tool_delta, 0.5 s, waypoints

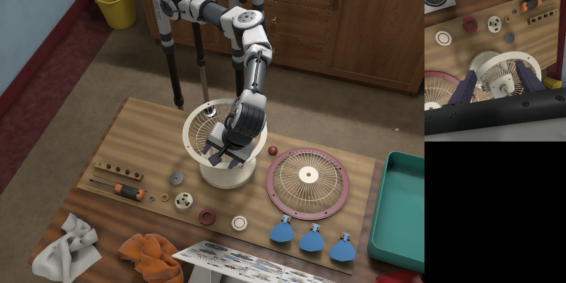R -67 1035 649, -36 92 16, -84 -39 38, 69. Base. Camera 1297, -7 83 56, 100 8 0

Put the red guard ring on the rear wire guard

R565471608533485558500 B500500500
